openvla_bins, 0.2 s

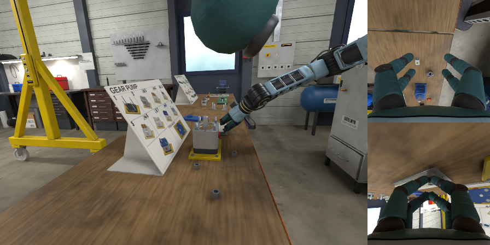R 195 17 837, -42 55 72, -76 21 -61, 2, tips 19 -8 131, 19 11 131, -19 6 130, -19 -5 130. L -31 -22 22, 5 96 27, 98 0 -19, 57, tips 18 37 131, 19 -36 131, -19 -37 131, -19 37 131. Base. Camera 294, -5 -96 -27

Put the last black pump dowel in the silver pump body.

128 124 126 128 128 128 0 128 128 128 128 127 127 128 128 128 128 128 127 128 128 128 128 128 128 133 128 128 128 128 128 128 128 128 128 128 128 128 128 128 128
